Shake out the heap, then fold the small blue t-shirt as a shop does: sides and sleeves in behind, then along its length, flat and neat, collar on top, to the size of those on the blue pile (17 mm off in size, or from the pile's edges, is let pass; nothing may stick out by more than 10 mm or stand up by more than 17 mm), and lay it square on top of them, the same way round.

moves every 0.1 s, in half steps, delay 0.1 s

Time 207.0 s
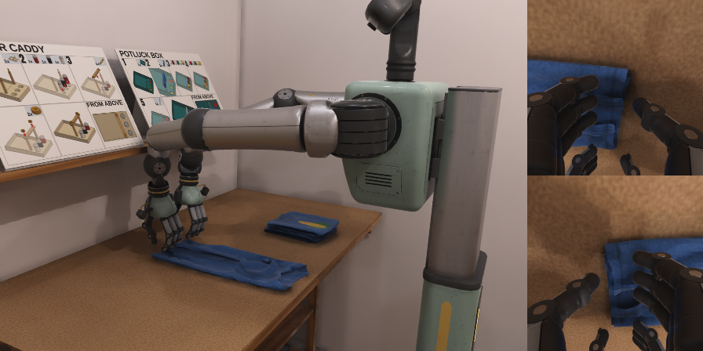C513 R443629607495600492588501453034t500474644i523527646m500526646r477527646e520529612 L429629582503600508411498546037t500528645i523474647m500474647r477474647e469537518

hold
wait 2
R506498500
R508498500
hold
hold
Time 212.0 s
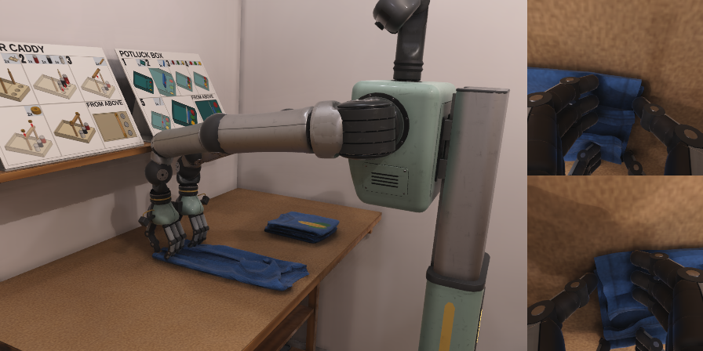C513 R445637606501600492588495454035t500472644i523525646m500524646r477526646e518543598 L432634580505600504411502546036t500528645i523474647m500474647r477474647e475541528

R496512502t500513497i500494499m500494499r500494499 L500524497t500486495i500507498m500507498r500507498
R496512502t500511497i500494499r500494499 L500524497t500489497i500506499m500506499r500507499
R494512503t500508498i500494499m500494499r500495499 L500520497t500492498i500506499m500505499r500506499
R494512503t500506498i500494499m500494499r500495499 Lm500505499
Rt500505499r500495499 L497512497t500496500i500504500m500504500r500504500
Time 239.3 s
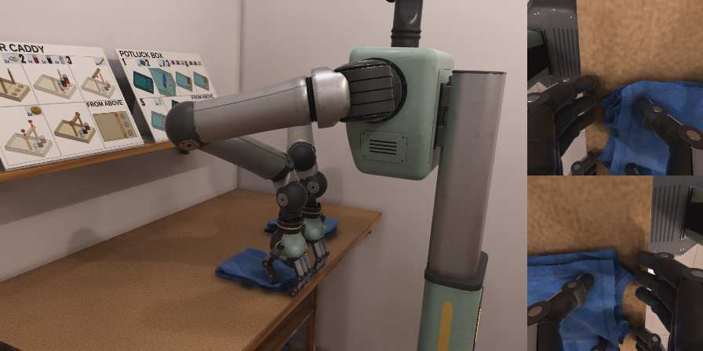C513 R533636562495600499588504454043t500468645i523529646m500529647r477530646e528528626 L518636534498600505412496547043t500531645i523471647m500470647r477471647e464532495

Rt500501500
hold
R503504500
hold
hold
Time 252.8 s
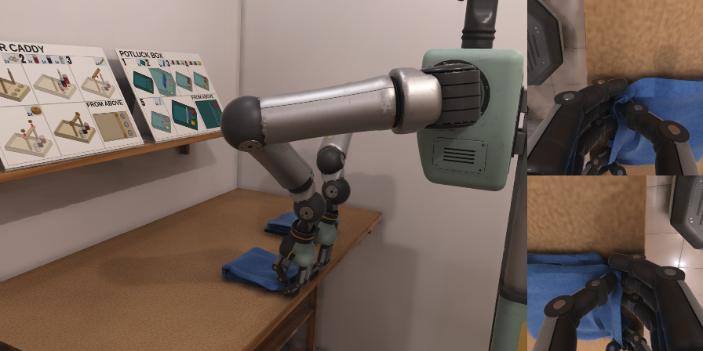C513 R535637561473596500584524451000t500494643i523503644m500511647r477503644e568523620 L521637533484596522413476543000t500510644i523503644m500492648r477501645e495526465

R514500494 L510500495
R511502494 L510500495
R511502494 L510502495
R511502494 L510502495
R510502495 L510500495
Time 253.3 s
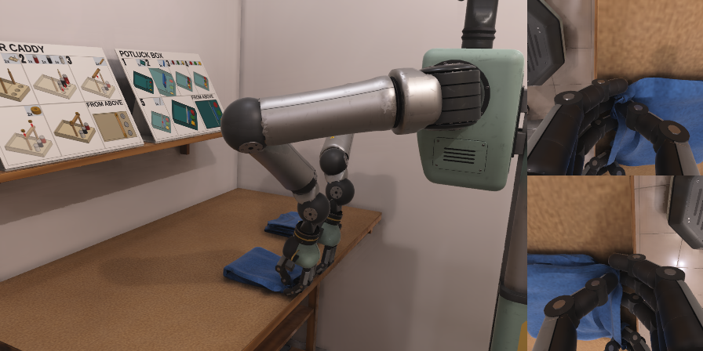C513 R538637560473596500584524451000t500494643i523503644m500511647r477503644e568524620 L523637532484596522413476543000t500510644i523503644m500492648r477501645e495527465

hold
L506502497
hold
hold
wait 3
R504490498 L500490500
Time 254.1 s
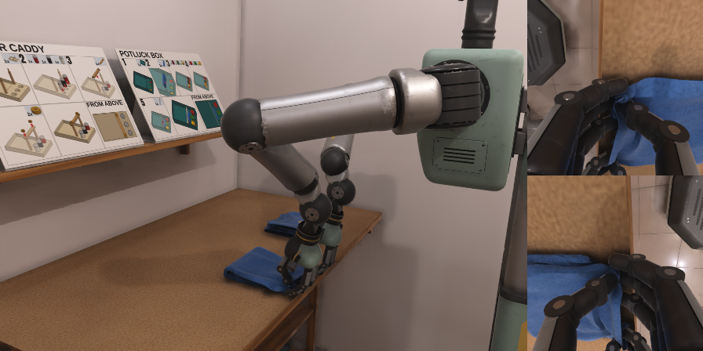C513 R538637559473596500584524451000t500494643i523503644m500511647r477503644e568524620 L523637531484596522413476543000t500510644i523503644m500492648r477501645e495527465

R503480500 L499478501
R496468504 L493464504
R492460506t500506497i500500501m500490497 L490458507t500491496m500510496r500503499
R492456506501500499500t500503499i500502502m500492498r500502501 L490456507t500494498i500498501m500508497r500501500
R489458506t500501500i500503502m500493498r500503501 L489456506t500496498i500497501m500507497
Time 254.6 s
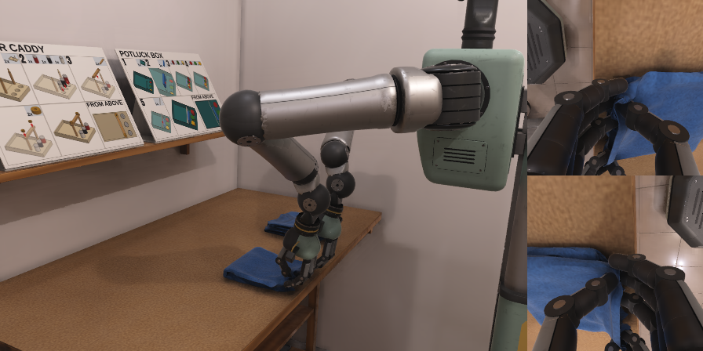C513 R537631560473596500584524452000t500495643i523503644m500511648r477503644e568520621 L522630532485596522413476543000t500510644i523503644m500492648r477501645e494523464

R488462507t500502500i500502501r500502501 L488458507
R486462506500498497500m500493497 L486460512497500500500r500501499
R485462508t500503499 L485460510496500499500
R482462510500500497500r500499500e504466504 L483460512e497468503
R481462512500500497500e504468504 L479460511497500497500e497466500
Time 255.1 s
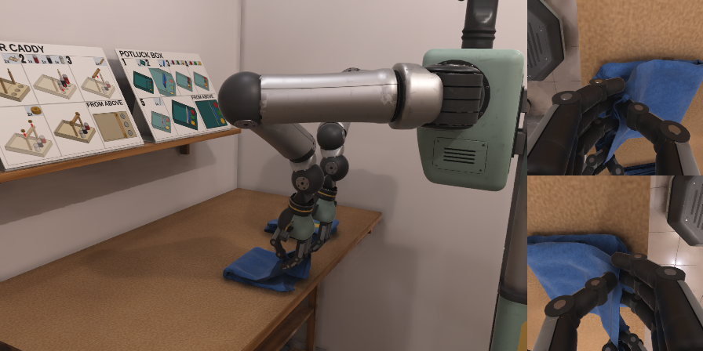C513 R533620562475597500585522452000t500494644i523505646m500511648r477505646e569512622 L518619534485597520413477543001t500510644i523500645m500492648r477500646e494515464

R478462512498500496500e509472508 L478460512e500470500
R476462513e507472507 L476462513497500497500e503472497
R475462515500500497500i500499500 L475464515e501474501
R474462516500500497500 L474466516497500497500
R474466516498498496500 L474470516
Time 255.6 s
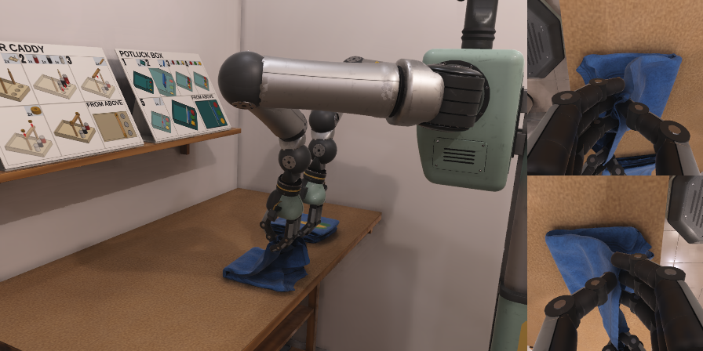C513 R527610565478598499586519452000t500494644i523505646m500511648r477504646e570503624 L511609538487597518412480544001t500510644i523500645m500492648r477500646e494506464

R471470517498500496500 L472472518497500497500
R471476517498500496500m500492498 L472474515498502496500
R468476517498500496500 L469474518497502494500
R469476515498500496500 L468476517496500496500
R468476517497498494500t500504499 L467478518496500496500
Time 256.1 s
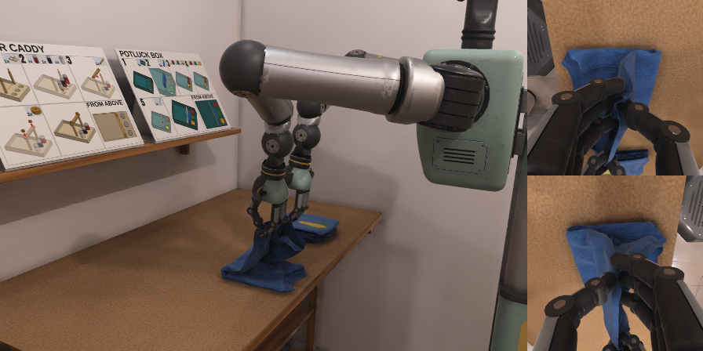C513 R518602570482598498587515452000t500493644i523504645m500511648r477504646e571499624 L503602542491598516412485545000t500510644i523500645m500492648r477500646e494502465

R465478520498498493500 L467480521497500494500
R462478520500500494500 L465478522
R462480517498500496500m500492497r500499500 L464478521497500497500
R464484518497500494500i500499500 L462482520496502496500
R464486521497500494500t500505498 L464486521496502496500
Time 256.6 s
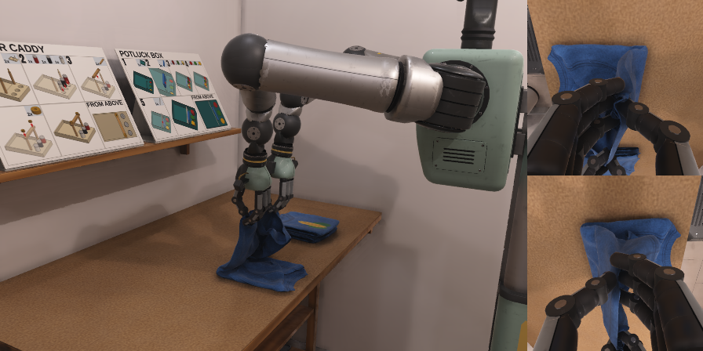C513 R508597575487599496588509453000t500494644i523504645m500511649r477504646e569496621 L493596548495599513411490545000t500510644i523500645m500492648r477500646e495499469

R464490524498500496500 L462490520497500494500e505492535
R464494521498498496500 L461494518497500494500
R464498521498498493500 L461498518497500494500
R463502522498500493500 L461502518496500496500
R461506521497500494500 L460504520496500496500
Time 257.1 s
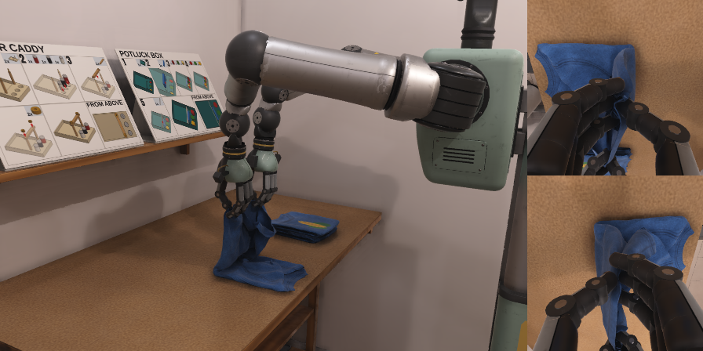C513 R498595581493600493588503453000t500494644i523503645m500511649r477504646e565496616 L482594553501600509411497546000t500510644i523500645m500492648r477500646e496498478

R460508523497500494500 L461506521497500494500
R464510521497500494500 L465508520497502494500
R469512518497500494500r500499500 L469510518497502494500
R475516515 L476516516
R481520512499500499500 L482524513499500499500
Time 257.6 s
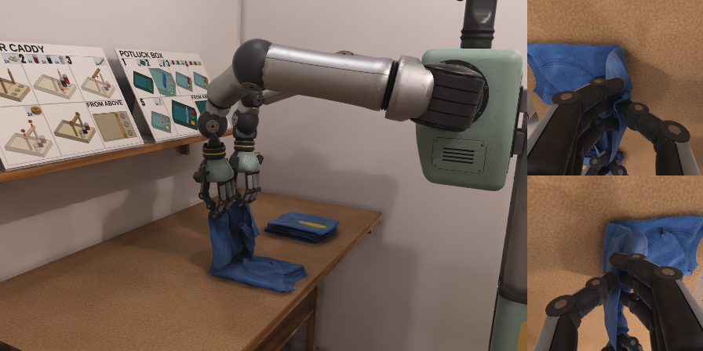C513 R487598586500600490588496454000t500494644i523503645m500511649r477504646e558501604 L471597559507600506412504547000t500510644i523500645m500492648r477500646e499501491

R488520507499500499500 L489522509
R493516504 L495516506500500500500
R499508501 L499508501
R503502500
L504498498
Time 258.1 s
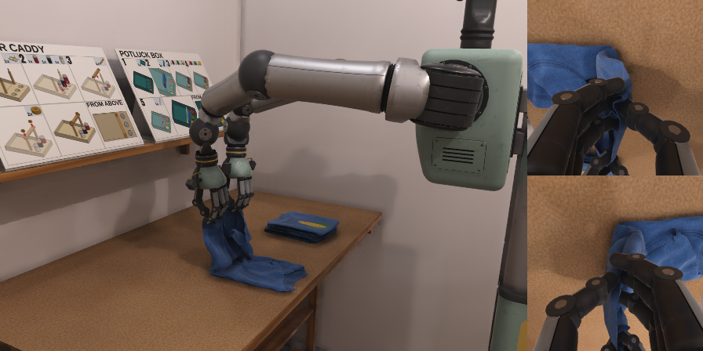C513 R483603589501599489588494454000t500494644i523503645m500511649r477503646e555506598 L468602561509600505412505547000t500510644i523500645m500492648r477500646e501505498

hold
hold
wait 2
R507498498
hold
hold
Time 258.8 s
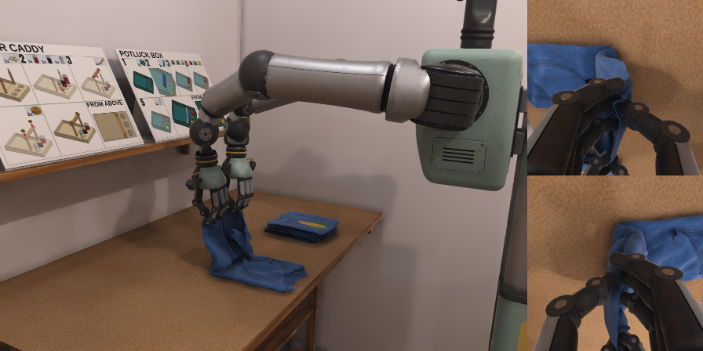C513 R483603588501599489588494454000t500494644i523503645m500511649r477503646e555506598 L468602561508600505412505547000t500510644i523500645m500492648r477500646e501505498

hold
L503498497
hold
B503500500
L504498498 B512500500
B523500500
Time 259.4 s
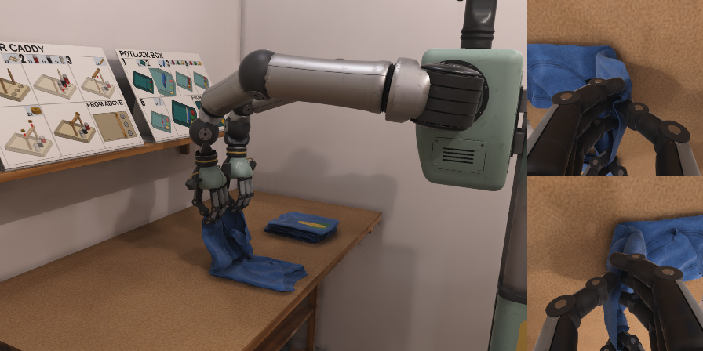C513 R483602588501599490588494454000t500494644i523503645m500511649r477503646e554506598 L467602561508600505412505547000t500510644i523500645m500492648r477500646e501505498

R497502503 L499504501499500499500 B531500500
B533500500
L500500500 B530500500
B521500500
hold
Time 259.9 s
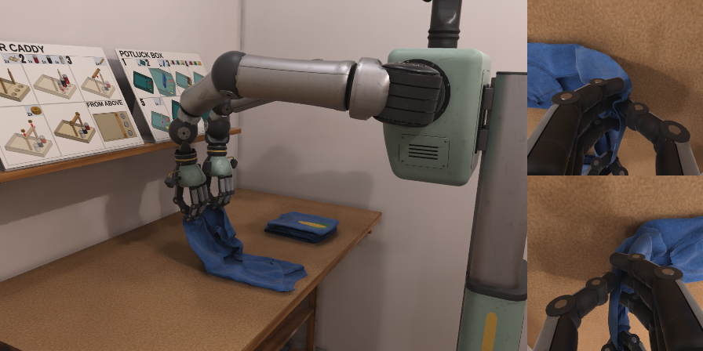C513 R467604597501599489588494454000t500494644i523503645m500511649r477503646e541506605 L452603569509599504412506547000t500510644i523500645m500492648r477500646e488505506

hold
hold
hold
hold
hold
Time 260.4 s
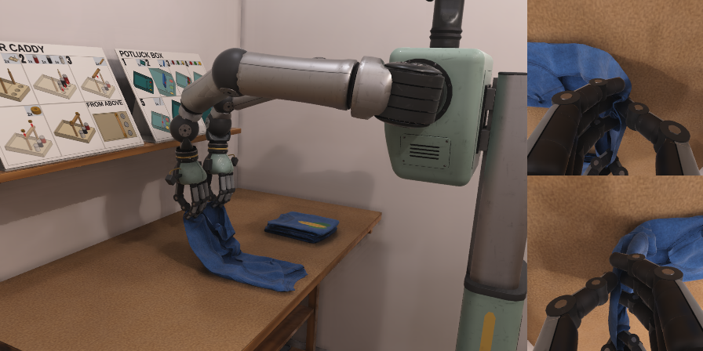C513 R469602596500599490588495454000t500494644i523503645m500511649r477503646e540506606 L454601568508600505412505547000t500510644i523500645m500492648r477500646e486505506

hold
hold
hold
hold
hold
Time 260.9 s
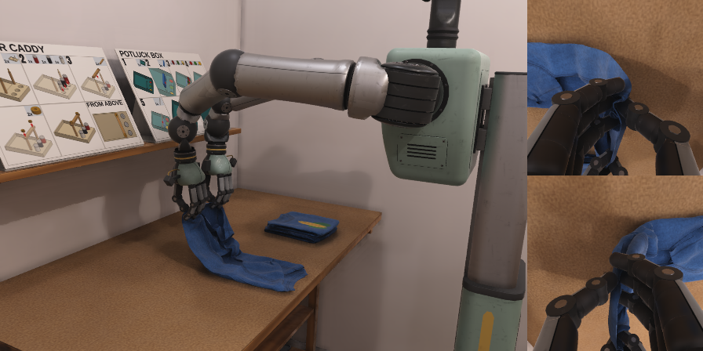C513 R467602596501599489588494454000t500494644i523503645m500511649r477503646e539506606 L453602569509600505412505547000t500510644i523500645m500492648r477500646e486505506

R503500500
hold
hold
hold
hold
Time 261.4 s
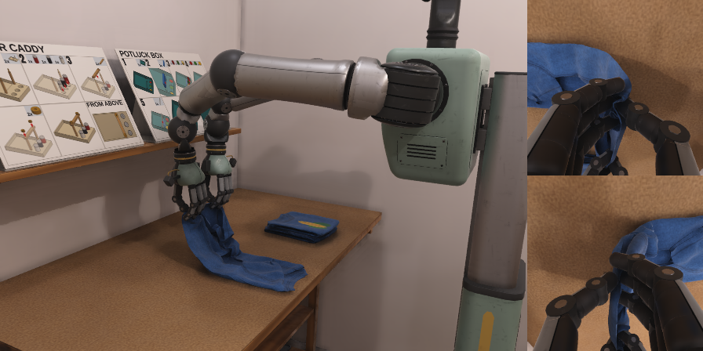C513 R467603596501599489588494454000t500494644i523503645m500511649r477503646e539506606 L453602569509600505412505547000t500510644i523500645m500492648r477500646e486505506

hold
R499504504502500504500 L496504502503500503500
R492512506503500508500 L489510506504500507500
R488518510503502511500 L485518508507498510500
R485522513505502513500 L482524510509498511500
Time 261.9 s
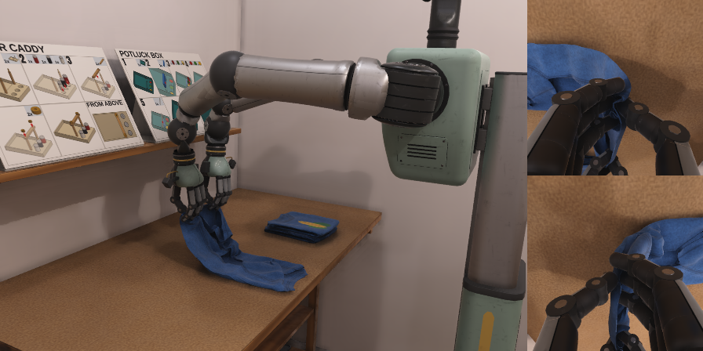C513 R466604597497600491588498453000t500494644i523503645m500511649r477503646e540507607 L450604570505600507412501547000t500510644i523500645m500492648r477500646e486506506

R482526513506502514500 L480528509509498514500
R483526512505502515500 L480524509509498514500
R486526512506502517500 L483524509510498512500
R486528509508500515500m500491497 L486526509510498512500
R486528509506502514500 L486526506509498514500
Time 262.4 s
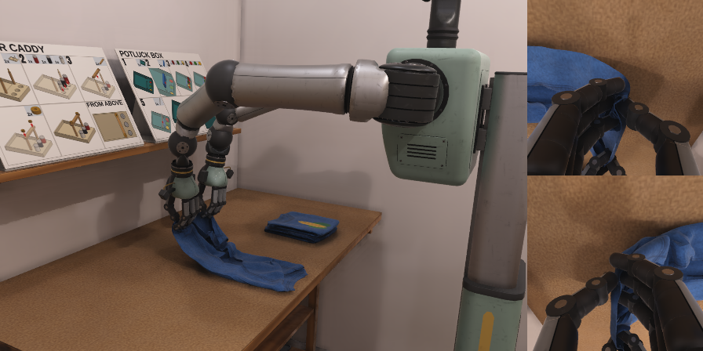C513 R460612601484599496587513452000t500494644i523503645m500511649r477503646e541511611 L444612573494599515412487545000t500510644i523500645m500492648r477500646e484511502

R489528509505502515500 L487528505509498514500
R490528507505500513500 L489530506509498511500
R490530507505500510500 L489530506507498510500
R490532507505502510500 L490532505505498510500
R489530506503502508500 L490532505503498508500
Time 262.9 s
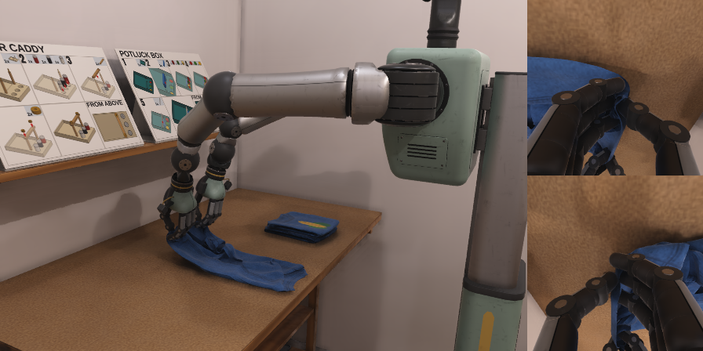C513 R456620603474596500585523452000t500494644i523503645m500510649r477503646e542517613 L441619575484596522413476543000t500510644i523500645m500492648r477500646e483516499

R490530505503500508500 L492534506504500507500
R493532504504500507500 L492532506504500507500
R496532504504502507500 L494534503504500507500m500507498
R497528503503502508500 L497530503504498507500
R499522501 L499524501
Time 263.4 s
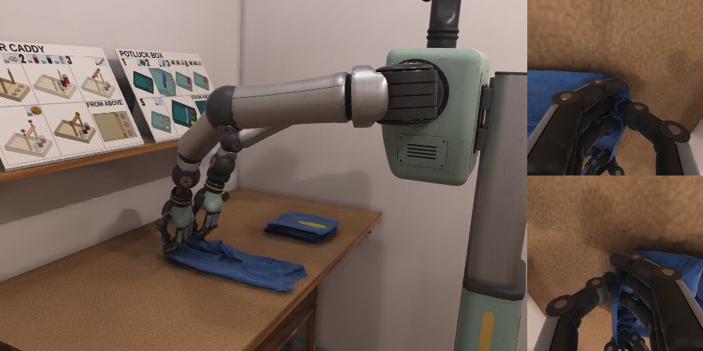C513 R452630605467594504582531452000t500494644i523503645m500510649r477503646e542524611 L437630577477594525414468541000t500510644i523500645m500492648r477500646e484523500

R500516500502500504500 L500512503502500504500
L503506500
L503500497
hold
R503498500
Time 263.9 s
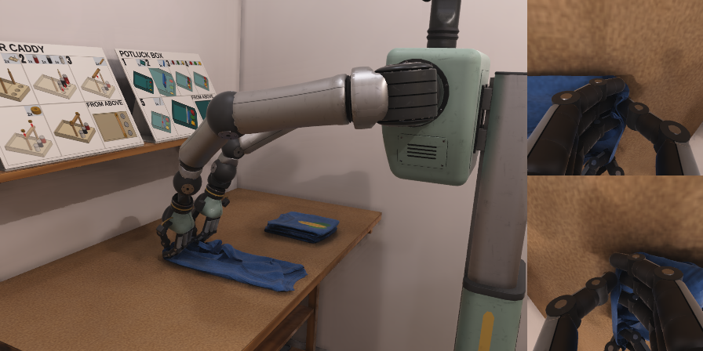C513 R452633605464593505581534452000t500494644i523503645m500510649r477503646e542527611 L437633577475593526415466540000t500510644i523500645m500492648r477500646e485526501

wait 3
R503498500 L501496501
hold
hold
R503496500
hold
Rt500504498m500492497
Rt500500499i500503500m500495497r500503500
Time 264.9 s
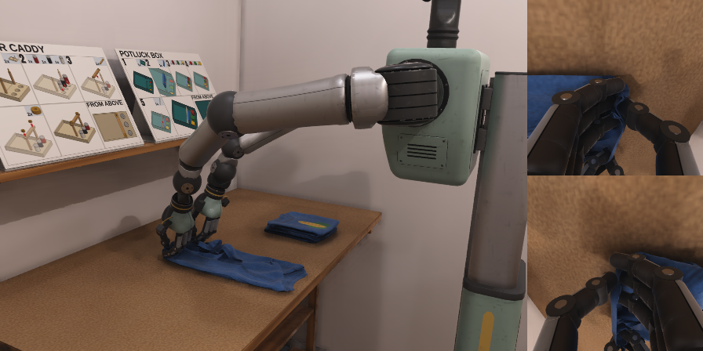C513 R452633605464593505581534452000t500494644i523503645m500510649r477503646e542527610 L437633577475593526415466540000t500510644i523500645m500492648r477500646e485526501

Rt500496500i500506501m500499498r500506501
Rt500495501i500506501m500500498r500507501
Rt500494501
Rm500500499
Rt500496500i500503500m500502499r500503500
R503496500t500496500i500505500m500504500r500504500
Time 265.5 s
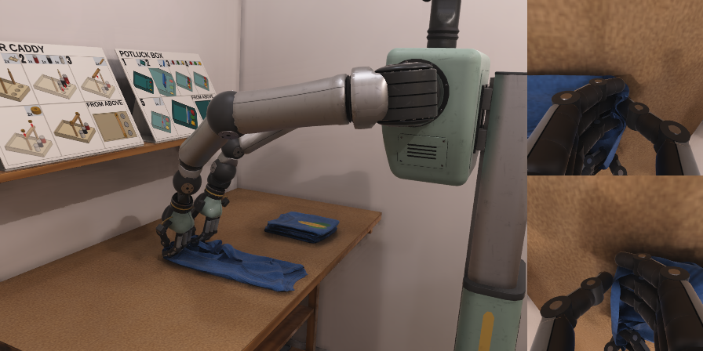C513 R452633605464593505581534452004t500488645i523509646m500510647r477510647e542527610 L437633577475593526415466540000t500510644i523500645m500492648r477500646e485526501

Rr500504500
R503496497
hold
hold
R504496501t500497500i500503500m500503500r500503500
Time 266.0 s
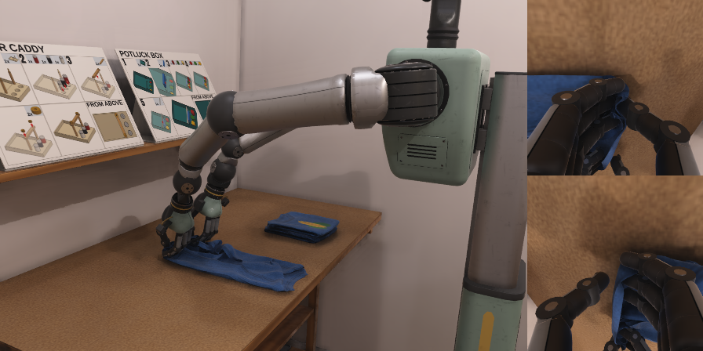C513 R451633605464593505581534452012t500484645i523514646m500514647r477514647e542527610 L437633577475593526415466540000t500510644i523500645m500492648r477500646e485526501

Rt500496500i500504500m500505500r500504500
R506490500t500497500i500503500m500503500r500503500
R508480497t500495500i500504500m500504500r500504500
R513468498t500497500i500502500m500502500r500502500
R520454499t500496500i500504500m500504500r500504500
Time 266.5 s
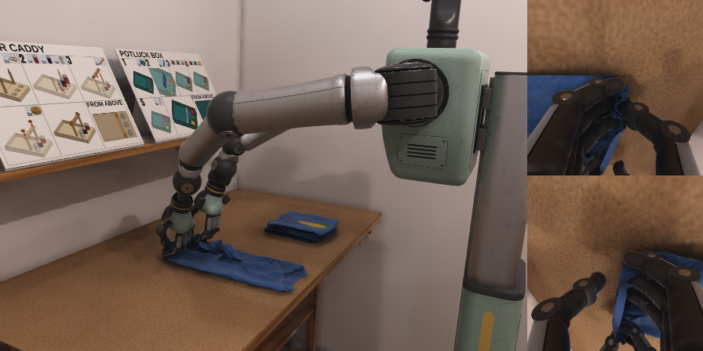C513 R452630605464593505581534452021t500480645i523519646m500518647r477519647e543525612 L437633577475593526415466540000t500510644i523500645m500492648r477500646e485526501

R523448496t500498500i500502500m500502500r500502500
R523454496499500499500t500495500i500505500m500505500r500505500
R521464495497500497500t500498500i500502500m500502500r500502500
R520470494496500496500t500495500i500505500m500505500r500505500
R520472491493498496500t500498500i500502500m500502500r500502500
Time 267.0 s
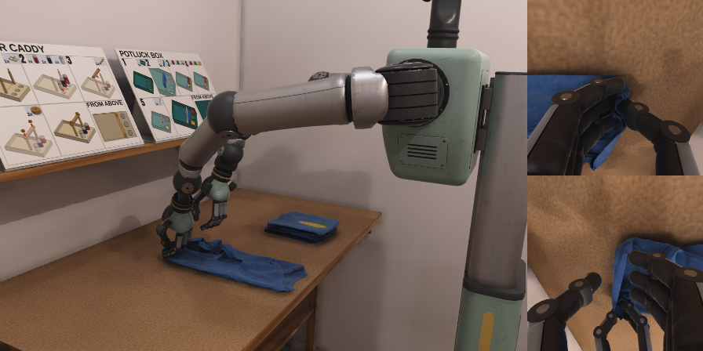C513 R457619604465594504581533452030t500476645i523523647m500523647r477523647e546516620 L437633577475593526415466540000t500510644i523500645m500492648r477500646e485526501

R520472491493498496500t500495500i500505500m500505500r500505500
R521474489493498496500t500498500i500502500m500502500r500502500e505482510
R521478487493498496500t500495500i500505500m500505500r500504500e504484507 L503498497
R521482487493500496500t500498500i500502500m500502500r500502500
R519482485493500496500t500495500i500504500m500505500r500505500 L501498499
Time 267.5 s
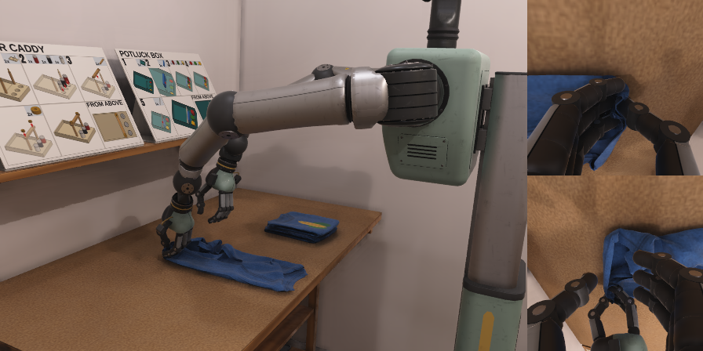C513 R462612601468595497583526451040t500471645i523528647m500528647r477528647e549510624 L437633577475593526415466540000t500510644i523500645m500492648r477500646e485526501

R519484485493498496500t500498500i500501500m500502500r500502500
R519488485494498495500t500495500i500504500m500504500r500504500
R515494487496500496500t500498500i500502500m500501500r500502500
R511496488496500499500t500495500i500505500m500504500r500505500
R510498493t500493500i500507500m500507500r500507500
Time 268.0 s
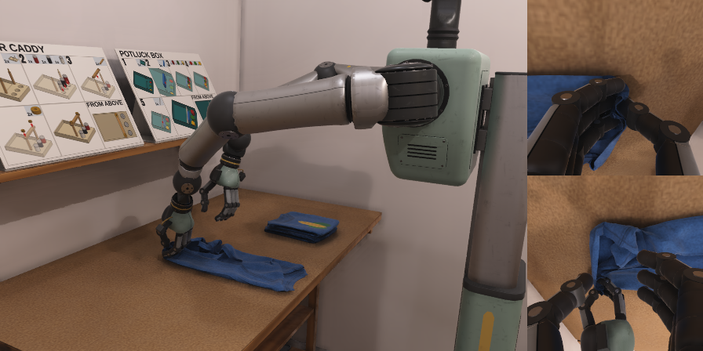C513 R466610598472596492584521451048t500467645i523532647m500532647r477532647e550508627 L437633577475593526415466540000t500510644i523500645m500492648r477500646e485526501

Rt500490500i500510500m500510500r500510500
Rt500489500i500511500m500511500r500510500
hold
hold
hold
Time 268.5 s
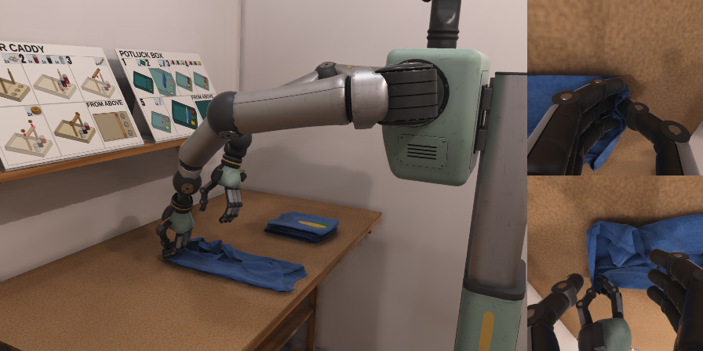C513 R467610597472596491584520450072t500455645i523544647m500544647r477544647e551508628 L437633577475593526415466540000t500510644i523500645m500492648r477500646e485526501

R504498498 L504498498 B501500500
R507498496 L507498496 B502500500
R511498494r500501500 L511498494 B505500500
R515498492 L515498492 B507500500
R517498491 L518498490 B510500500
R521500489 L519498488 B511500500
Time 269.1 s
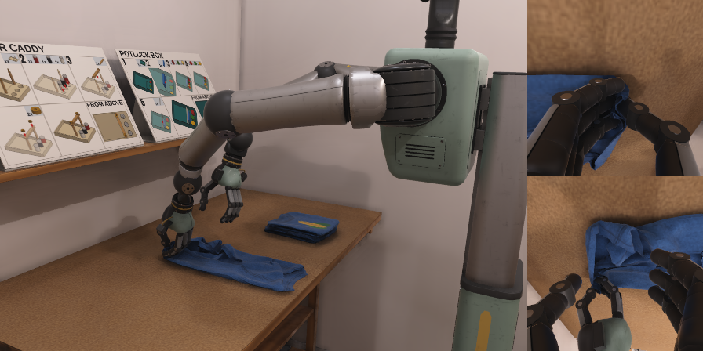C513 R468609596472596491584520450074t500454645i523545647m500545647r477545647e550508630 L437633577475593526415466540000t500510644i523500645m500492648r477500646e482526500

R524498487 L524498487 B513500500
R528498485 L528498485 B514500500
R531498485 L529498483 B515500500
R529500486 L529498486 B515500500
R528498485 L528498485e497492489 B515500500
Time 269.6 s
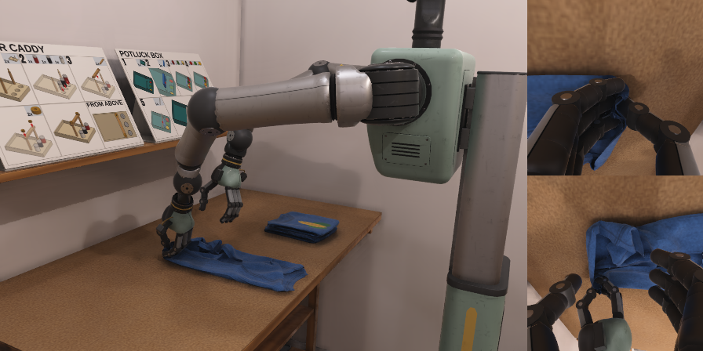C513 R467610596472596491584520450074t500454645i523545647m500545647r477545647e546508636 L437633577475593526415466540000t500510644i523500645m500492648r477500645e474524498

R528498485 L526498486 B515500500
R526498486 L526498486 B514500500
R525498488 L524498487 B513500501
R522498488 L522496488 B511500501
R517498491 L518498490 B509500500
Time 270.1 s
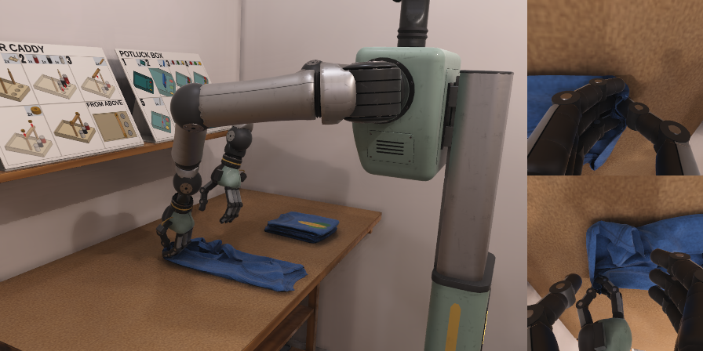C513 R467610596472596491584520450074t500454645i523545647m500545647r477545647e542507642 L437633577475593526415466540000t500510644i523500645m500492648r477500645e466523497

R515498492 L515498492 B507500500
R511498494 L510498495 B504500500
R506498497
hold
hold
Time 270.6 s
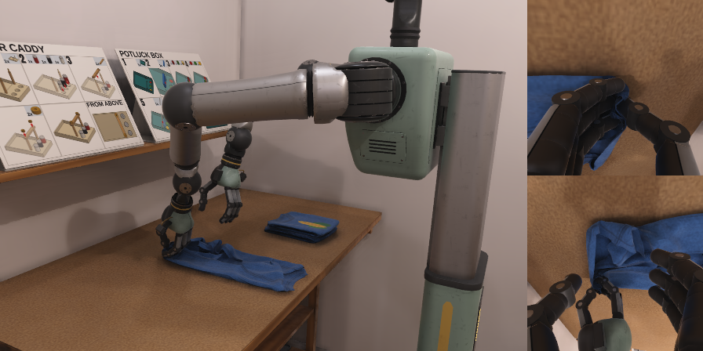C513 R467610596472596491584520450074t500454645i523545647m500545647r477545647e540507644 L436633577475593526415466540000t500510644i523500645m500492648r477500645e463522497

hold
hold
R499506501501494496500t500502500i500498500m500498500r500498500
R497512503501486493500t500503500
R496518502502480489500t500501500i500499500m500499500r500499500
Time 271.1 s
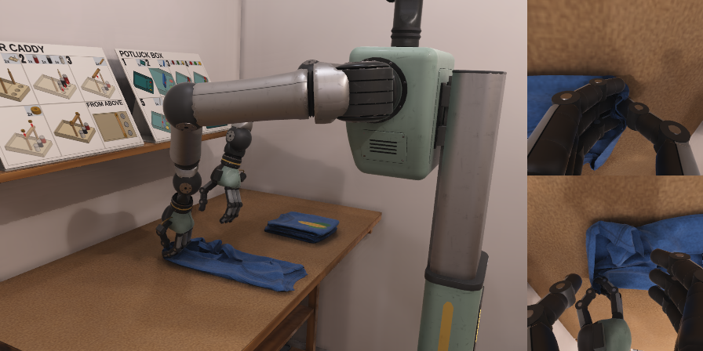C513 R467610596472596491585520451074t500454645i523545647m500545647r477545647e539507644 L437633577475593526415466540000t500510644i523500645m500492648r477500645e463522497

R493522504504476484500t500503500i500496500m500496500r500496500
R493526504505474483500t500504500i500495500m500495500r500495500
R495526506505472483500t500506500i500494500m500494500r500494500
R495526506504472484500t500508500i500492500m500492500r500493500
R492526506504474484500t500510500i500494500m500494500r500494500
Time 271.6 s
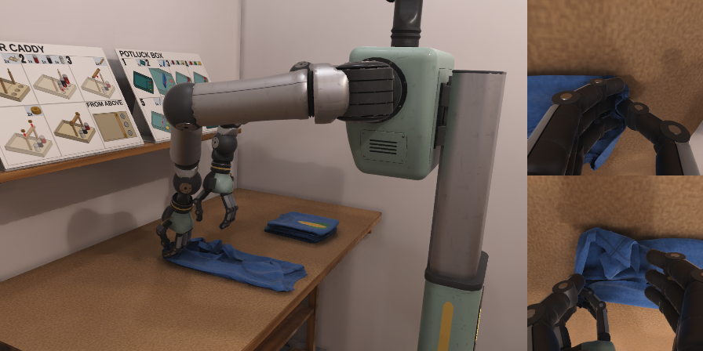C513 R465617598489599490596508473064t500458645i523540647m500540647r477540647e532509635 L437633577475593526415466540000t500510644i523500645m500492648r477500645e463522497

R495526506504476484500t500511500i500493500m500493500r500492500
R493522504502478486500t500505500i500495500m500495500r500495500
R496516504502482489500t500506500i500495500m500495500r500494500
R497510503503486494500t500505500i500495500m500494500r500494500
R500504500i500495500m500495500
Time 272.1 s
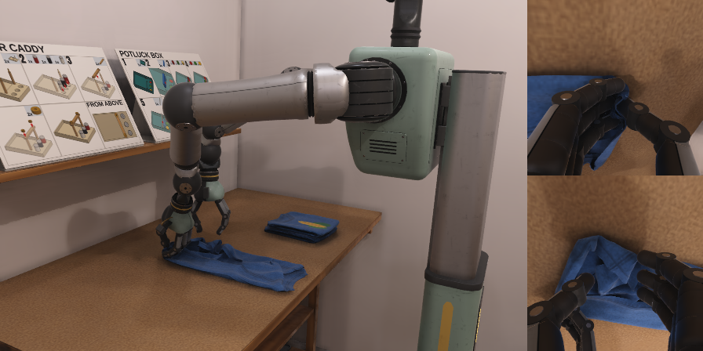C513 R463624600505600492600494495045t500468645i523531647m500531647r477531647e524513621 L437633577475593526415466540000t500510644i523500645m500492648r477500645e463522497

Rt500504499i500498500m500498500
R504498501500500500500t500501500i500497500m500498500
hold
hold
R503504500
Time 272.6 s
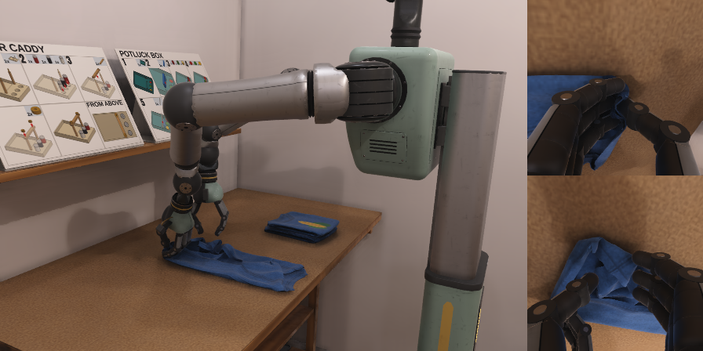C513 R463624600506600492600493498036t500473645i523526647m500526647r477526647e523514619 L437633577475593526415466540000t500510644i523500645m500492648r477500645e463522497

R503510500
R503514500
R503516500
R504520501
R504520498
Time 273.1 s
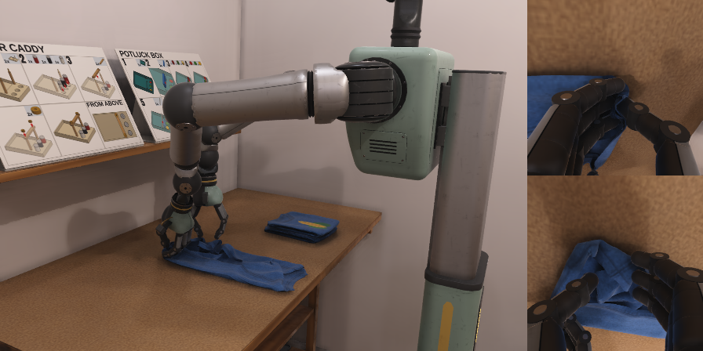C513 R463627600506600492600493498036t500472645i523525647m500526647r477526647e523516618 L437633577475593526415466540000t500510644i523500645m500492648r477500645e463522497

R501518499
R501518499e497530486
R504518498
R506516503
R504512501
